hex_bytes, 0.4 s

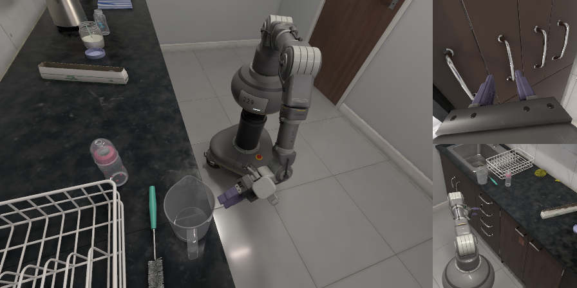R 79 663 308, -83 43 -37, 41 90 12, 45. Camera 759, 6 76 65, 100 -8 0

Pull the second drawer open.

7D8876965800800800931
